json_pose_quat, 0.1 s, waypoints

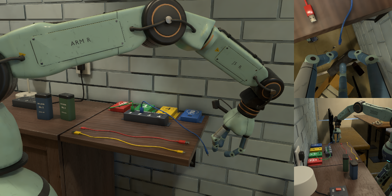R 371 -477 791, 19 38 -91, 57 -79 -21, 30, tips 0 -23 147, 20 11 147, -20 11 147. Base. Camera -418 -411 1159, 94 22 -26, 23 -97 1
{"arm": {"position": [0.371, -0.477, 0.791], "rotation": [0.156, -0.935, -0.282, -0.148], "gripper": 0.030, "thumb": [0.000, -0.023, 0.147], "index": [0.020, 0.011, 0.147], "middle": [-0.020, 0.011, 0.147]}, "base": [0.000, 0.000, 0.000]}

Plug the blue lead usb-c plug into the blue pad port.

{"arm": {"position": [0.372, -0.477, 0.791], "rotation": [0.159, -0.935, -0.279, -0.152], "index": [0.019, 0.011, 0.147], "middle": [-0.019, 0.011, 0.147]}, "base": [-0.001, 0.000, 0.000]}
